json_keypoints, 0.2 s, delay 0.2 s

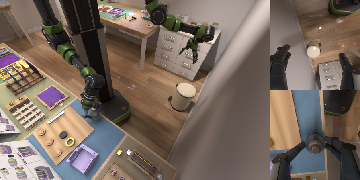R 428 -233 73, 0 1 -100, -28 96 1, 48, tips 0 -33 145, 12 31 147, -12 33 146. L 443 594 168, 0 0 -100, -100 0 0, 126, tips 0 75 145, 12 -74 147, -12 -74 147. Base. Camera 882 -278 761, -51 40 -76, 59 81 3
{"right": {"points": [428.6, -233.8, 192.6, 438.2, -265.5, 72.3, 418.7, -199.9, 72.9], "thumb": [0.0, -33.3, 145.2], "index": [11.5, 31.2, 146.6], "middle": [-11.5, 33.3, 146.4]}, "left": {"points": [442.9, 594.1, 288.4, 369.6, 593.8, 168.6, 515.7, 593.9, 168.3], "thumb": [0.0, 75.2, 145.4], "index": [11.5, -74.1, 146.5], "middle": [-11.5, -74.1, 146.5]}, "base": [0.0, 0.0, 0.000]}

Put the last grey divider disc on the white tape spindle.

{"right": {"points": [428.9, -234.5, 191.2, 438.6, -266.3, 70.9, 419.1, -200.5, 71.6], "thumb": [0.0, -34.3, 145.2], "index": [11.5, 32.2, 146.6], "middle": [-11.5, 34.4, 146.3]}, "left": {"points": [442.7, 594.0, 288.4, 369.6, 593.9, 168.4, 515.7, 593.9, 168.3]}, "base": [0.2, 0.0, 0.000]}
